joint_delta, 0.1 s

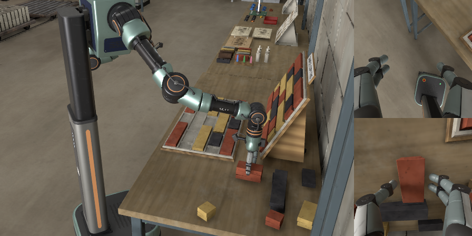R joints 17 48 50 46 -79 -76, 419 -644 915, -1 0 -100, 69 72 0, 65, tips 0 -41 145, 12 41 146, -12 40 146. L joints -17 9 132 -1 -92 102, 400 290 1010, 39 14 -91, 16 -98 -8, 102, tips 0 60 146, 12 -59 147, -12 -59 147. Torso joints 879. Base. Camera -351 -1623 1791, 37 80 -48, 91 -41 0

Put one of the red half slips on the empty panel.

R495502508503498504501t500500500i500500500m500500500 L500500500500500500501t500500500i500500500m500499500 B500500500
